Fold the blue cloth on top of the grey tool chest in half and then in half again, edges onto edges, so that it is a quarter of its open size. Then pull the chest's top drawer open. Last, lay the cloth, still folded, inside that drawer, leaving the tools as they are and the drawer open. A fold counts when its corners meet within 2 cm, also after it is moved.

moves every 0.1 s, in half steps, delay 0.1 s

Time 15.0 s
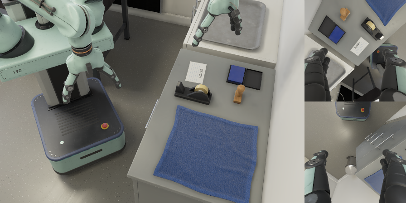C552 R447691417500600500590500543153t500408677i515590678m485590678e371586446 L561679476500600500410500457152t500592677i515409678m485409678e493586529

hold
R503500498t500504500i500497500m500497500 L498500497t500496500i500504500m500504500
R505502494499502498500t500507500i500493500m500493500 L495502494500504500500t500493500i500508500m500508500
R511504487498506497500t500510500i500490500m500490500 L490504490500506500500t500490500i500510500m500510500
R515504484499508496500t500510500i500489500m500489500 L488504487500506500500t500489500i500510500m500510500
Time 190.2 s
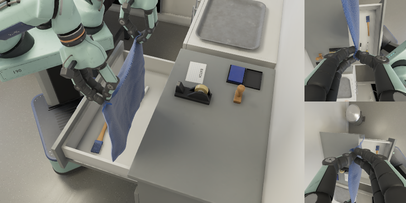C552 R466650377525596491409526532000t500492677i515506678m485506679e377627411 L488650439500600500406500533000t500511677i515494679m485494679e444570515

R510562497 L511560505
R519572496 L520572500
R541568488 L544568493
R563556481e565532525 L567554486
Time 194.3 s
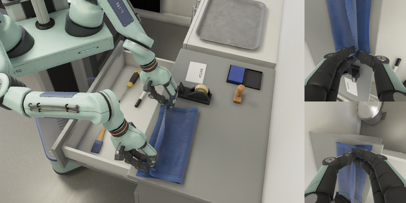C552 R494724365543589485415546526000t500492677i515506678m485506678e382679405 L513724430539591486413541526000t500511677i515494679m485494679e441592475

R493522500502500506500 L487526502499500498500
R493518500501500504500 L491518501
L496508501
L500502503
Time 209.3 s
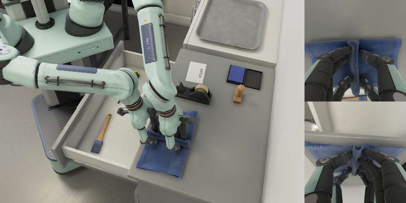C552 R501731397537593494531494595021t500480677i515531677m485517678e388654409 L522731390526597496470504405022t500520677i515482678m485470678e488621470

Rt500505500i500496501m500495500 Lt500495500i500506500m500505500
Rt500505500m500495500 Lt500495500i500506500m500505500
Rt500505500i500495500m500494500 Lt500495500i500506500m500505500
Rt500506500i500495500m500494500 Lt500494500i500507499m500505500
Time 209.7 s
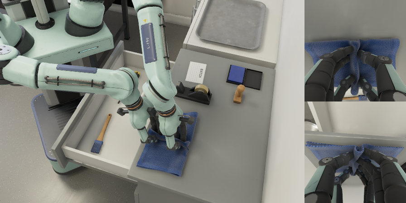C552 R501731397537593494531494595013t500485677i515528678m485513679e388654409 L522731390526597496470504405013t500515677i515486679m485474678e488621470

Rt500506499i500495500m500493499 Lt500494499i500508499m500505500
Rt500504499i500495500m500492499 Lt500499499i500508499m500505500
R499506498t500502499i500495500m500496498 Li500503499m500506500
Ri500494500 Li500503498m500506500
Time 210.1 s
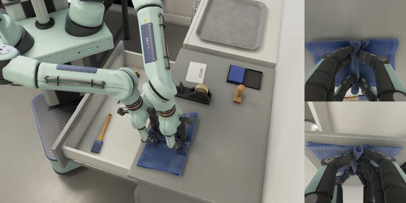C552 R501731397537593494530494595008t500487678i515524678m485511680e388654409 L522731390526597496470504405008t500514678i515489680m485478678e488621470

Lm500506500
Ri500494500 Lm500506499
Ri500494500 Lm500506500
Rt500508497i500495498m500492497 Lm500506500
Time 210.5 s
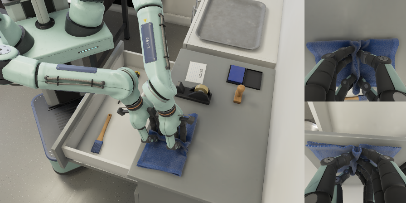C552 R501730397537593494530494595007t500487678i515520679m485512680e388654409 L522731390526597496470504405007t500515677i515489679m485482679e488621470

Rt500521490i500486494m500482492 Lm500501499
Rt500531483i500478490m500474487 Lt500486494i500512495m500510496
Rt500532480i500476489m500471485 Lt500475487i500521490m500519491
Rt500531481i500478490 Lt500468481i500528485m500525488
Lt500469482i500527486
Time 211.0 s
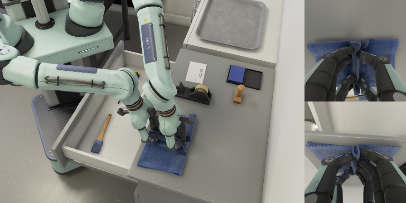C552 R501731397537593493530494595001t500491676i515517677m485511679e388654409 L522731390526597496470504405002t500513676i515490679m485485677e488621470

Lt500470483m500522490
hold
R497502500 L502500499
R497488500 L502486499
R497468500498500501500 L502466499
R497442500496500501500 L500442500496500501500
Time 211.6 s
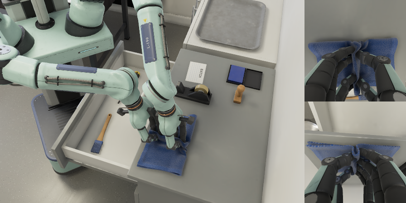C552 R501730397537593493531495595000t500491676i515516677m485511679e387653409 L522730390526597496470504405000t500511675i515490678m485486677e488620470

R496424501492500503500 L497424500491500501500
R494418502488500504500e501444514 L497416500488500504500
R492418499485500506500e500446517 L496414498486500505500
R490420497482500506500 L493414497484500505500
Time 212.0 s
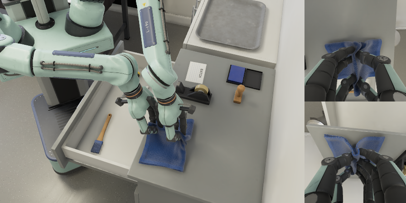C552 R500716397536593488530500595000t500491676i515516677m485511679e387643411 L521716390524597490470498405000t500511675i515490678m485487677e488612476

R488422497480500507500m500472486 L489416495482500506500
R478430494479500508500i500479491 L480426492479500508500
R469444488477500509500 L472440488476500508500e509464550
R469462488479502508500 L472458488479502505500
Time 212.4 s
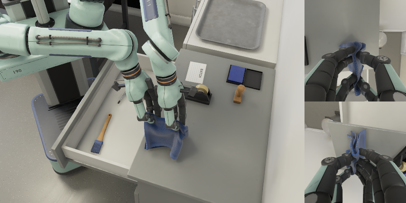C552 R497699395532591475530515594000t500491676i515516677m485511679e387630416 L518700389520595478470484406000t500512676i515491678m485487677e488602486

R476478490485502506500 L479474491485502506500
R486492495 L490488493491500504500
R496498498497500502500
hold
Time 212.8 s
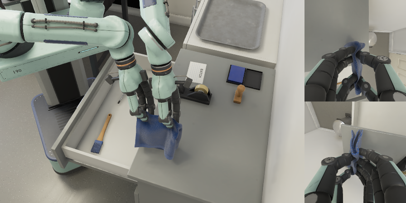C552 R492693393528589465530527592000t500491676i515516676m485511678e384623418 L513694386516593467470473408000t500512676i515491678m485487677e489598492

R500500503500500500500
hold
hold
R500500500
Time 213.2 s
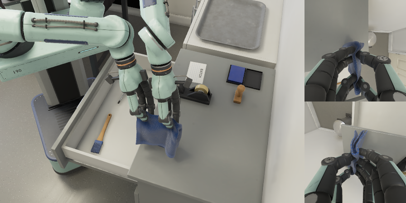C552 R492693393528589464530527592000t500491676i515516676m485511678e384623418 L513694386516593467470473408000t500512676i515491678m485487677e489598492

hold
hold
hold
hold
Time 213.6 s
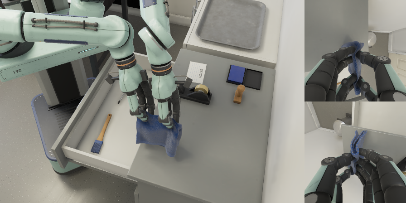C552 R492693393528589464530527592000t500491676i515516676m485511678e384623418 L513694386516593467470473408000t500512676i515491678m485487677e489598492

hold
hold
hold
hold
